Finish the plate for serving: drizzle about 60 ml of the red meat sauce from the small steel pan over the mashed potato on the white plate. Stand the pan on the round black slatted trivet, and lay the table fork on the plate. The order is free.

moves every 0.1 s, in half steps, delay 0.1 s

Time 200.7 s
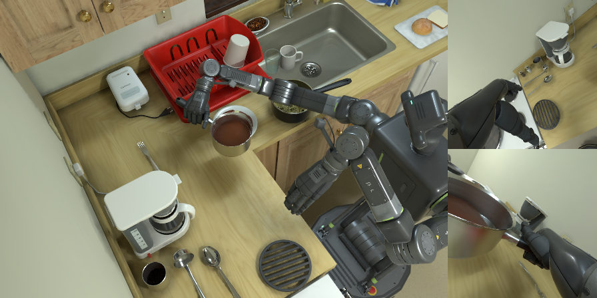C558 R459832478484591461469458415000t554600578i522532566m505535568r489535564l472539563e540827512 L543772376500600502586499551096t515512623i521394624m504394625r487393622l472396602e605766337

R506482499e496490489 L504488500e496490505
R506482499e496490489 L504488500e496488505
R506484499e496490489 L503490498e498492504
R504484500e497488488 L503488498e496490505
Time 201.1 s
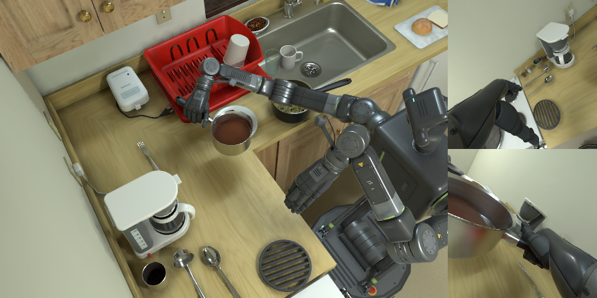C558 R459830478484591461469458415000t554600578i522532566m505535568r489535564l472539563e540826511 L543770376500600502586499551096t515512623i521394624m504394625r487393622l472396602e606764338

R506484499e498490489 L503490498e495490503
Re498492489 L506490499e497492502
R506488499 L506494499e498496504
R504488500 L504494500
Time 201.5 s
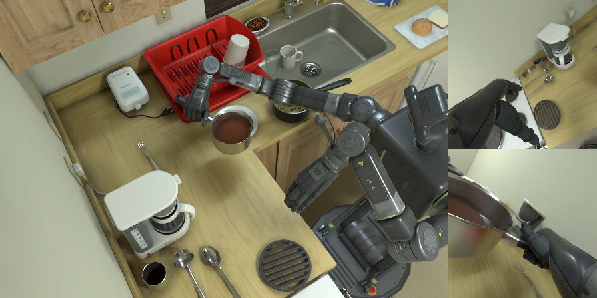C558 R460828478484591461469458415000t554600578i522532566m505535568r489535564l472539563e540825509 L543769376500600502586499551096t515512623i521394624m504394625r487393622l472396602e606763338

Re498498492
Re497504490 L504496500
R506490499e498502489
Re494500490 Le498498504
